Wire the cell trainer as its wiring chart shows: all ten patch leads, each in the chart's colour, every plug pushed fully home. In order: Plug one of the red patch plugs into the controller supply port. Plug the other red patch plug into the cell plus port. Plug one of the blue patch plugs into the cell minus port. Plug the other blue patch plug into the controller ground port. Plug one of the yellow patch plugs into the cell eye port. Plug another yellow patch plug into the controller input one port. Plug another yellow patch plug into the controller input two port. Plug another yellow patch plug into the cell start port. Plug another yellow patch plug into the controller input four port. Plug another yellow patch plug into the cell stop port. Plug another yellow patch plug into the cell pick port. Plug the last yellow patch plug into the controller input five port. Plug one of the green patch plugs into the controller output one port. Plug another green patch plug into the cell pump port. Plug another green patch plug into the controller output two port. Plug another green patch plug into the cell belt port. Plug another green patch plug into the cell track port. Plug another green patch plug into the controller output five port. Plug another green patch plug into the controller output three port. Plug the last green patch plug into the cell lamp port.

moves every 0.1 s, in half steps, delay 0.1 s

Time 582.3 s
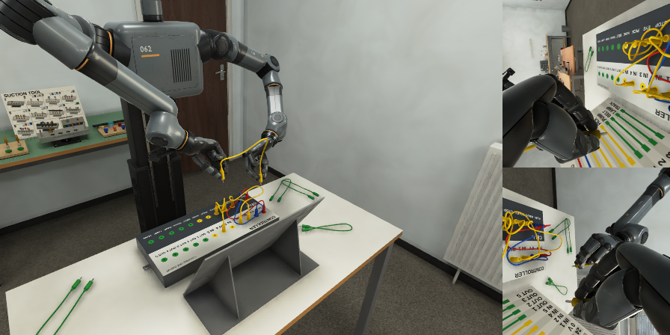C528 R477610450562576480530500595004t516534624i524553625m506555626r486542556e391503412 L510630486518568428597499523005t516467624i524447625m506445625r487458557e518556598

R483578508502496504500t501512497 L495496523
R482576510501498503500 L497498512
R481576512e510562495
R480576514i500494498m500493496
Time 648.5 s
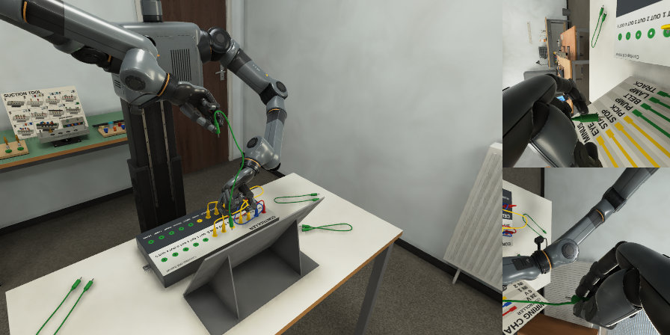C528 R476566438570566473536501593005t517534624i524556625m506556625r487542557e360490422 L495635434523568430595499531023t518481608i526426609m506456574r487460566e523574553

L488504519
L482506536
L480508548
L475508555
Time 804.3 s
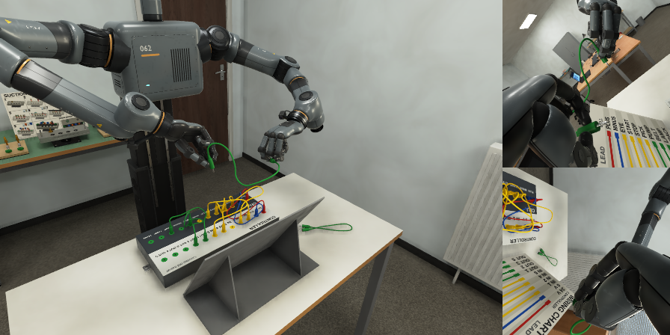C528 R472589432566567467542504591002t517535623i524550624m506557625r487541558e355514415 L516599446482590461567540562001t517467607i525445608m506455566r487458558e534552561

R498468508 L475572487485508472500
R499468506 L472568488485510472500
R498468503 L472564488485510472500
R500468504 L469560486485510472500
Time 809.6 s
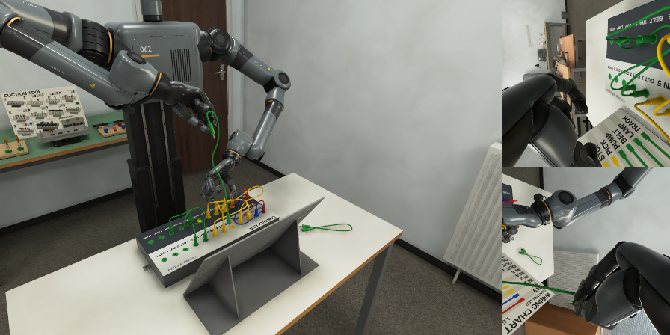C528 R472566435567566467543502590001t517536624i524549624m506557625r486542556e352496422 L478640459524568430595499531024t517481608i526426609m506456575r487460566e527567566

Lt500519515i502478515m500481538
Lt500527512i502476510m500448545
Lt500523504i502482502m500446531
hold
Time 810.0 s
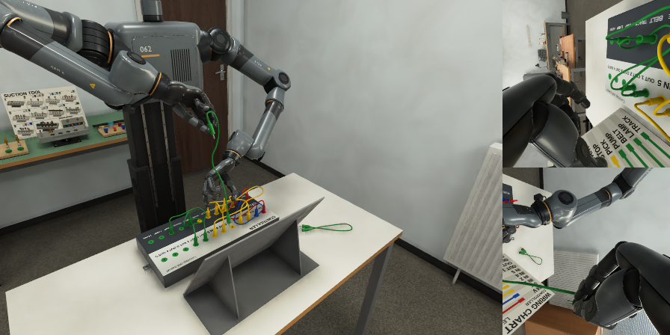C528 R472566435567566467543502590001t517536624i524549624m506557625r486542556e352496422 L478640459524568430595499531063t517499623i528403625m506437615r487460566e527567566

Li500497499m500480500
hold
hold
Lm500498499
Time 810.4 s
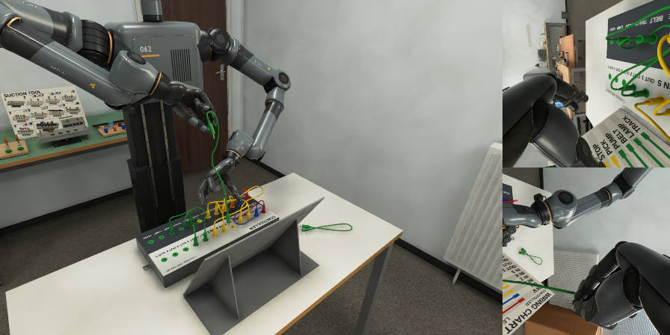C528 R472566435567566467543502590001t517536624i524549624m506557625r486542556e352496422 L478640459524568430595499531096t517512622i529395624m506396626r487460566e527567566

hold
hold
hold
hold
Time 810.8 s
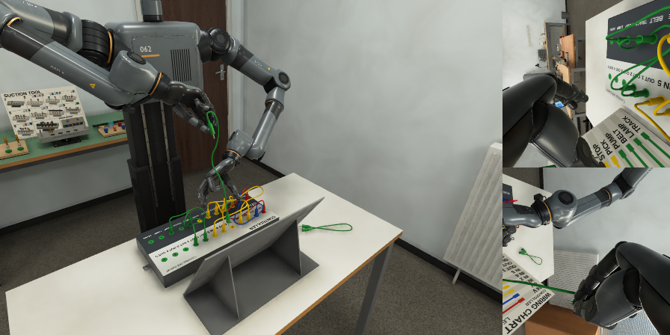C528 R472566435567566467543502590001t517536624i524549624m506557625r486542556e352496422 L478640459524568430595499531096t517513622i529395624m506393624r487460566e527567566

hold
L503500488501498498500t500498501i500503501m500503500
L505502473500496496500t500493502i499508501m500509500
L510504461501494494500t500489501i499511500m500512500
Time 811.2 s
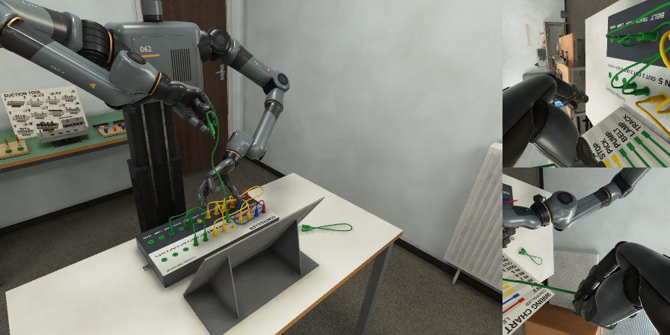C528 R472566435567566467543502590001t517536624i524549624m506557625r486542556e352496422 L479640457525568431595498532096t517512622i529397625m506395624r487460566e526568566

L513502452502494492500t500487501i499510499m500512500
L517500449502494492500m500512500
L517498449501496494500i499506499m500512500e491516464
L516498456t500496498i499510500m500512500
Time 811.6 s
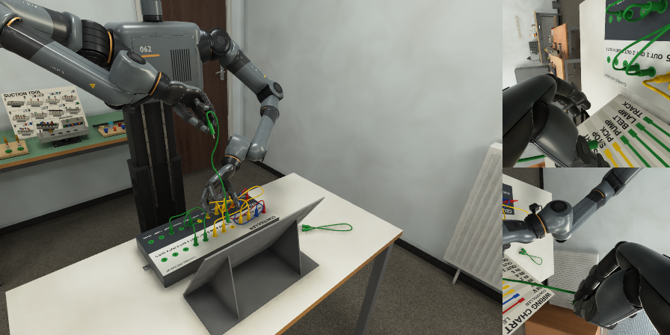C528 R472566435567566467543502590001t517536624i524549624m506557625r486542556e352496422 L482640447531567433593492536071t517497625i528410624m506410624r487460566e520577563

L516498463t500491499i499513500m500512500
L512500472t500489500i499512500m500511500
L507500481t500488500i500505500m500505500
L504500490t500490500i500504500m500503500
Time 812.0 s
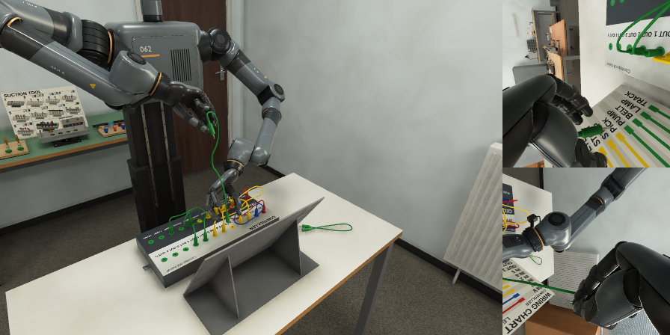C528 R472566435567566467543502590001t517536624i524549624m506557625r486542556e352496422 L485640439532567433593492536047t517488624i526424625m506425624r487460566e521577555

Lt500498500m500502500
Lt500501500m500501500
Lt500501500i500499500
Lt500496500i500501500m500502500
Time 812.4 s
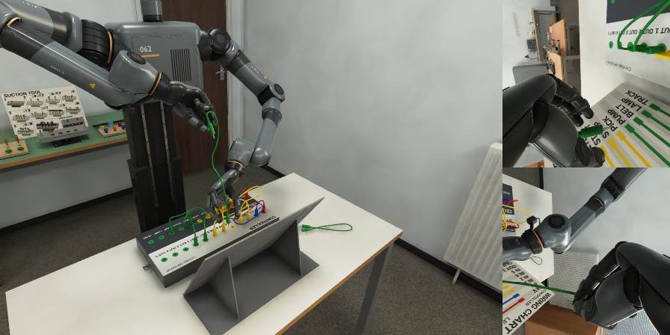C528 R472566435567566467543502590001t517536624i524549624m506557625r486542556e352496422 L485640439532567433593492536040t517483624i526426625m506427624r487460566e521577554

Lt500498500m500501500
Lt500498500i500501500m500501500
Lt500498500i500501500m500502500
Lt500495500i500504500m500505500
hold
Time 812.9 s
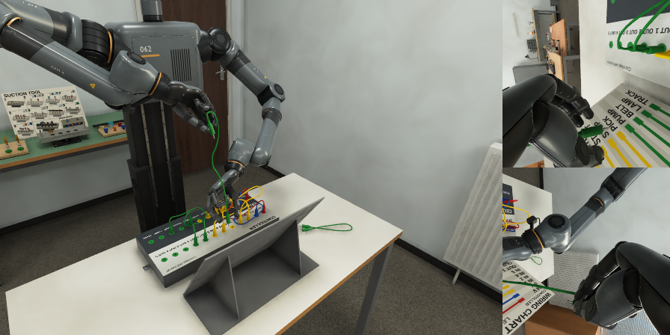C528 R472566435567566467543502590001t517536624i524549624m506557625r486542556e352496422 L485640439532567433593492536036t517481624i526427624m506428624r487460566e521577554

Lt500495500i500504500m500505500
Lt500496500i500504500m500505500
Lt500496500i500504500m500505500
Lt500496500i500504500m500505500
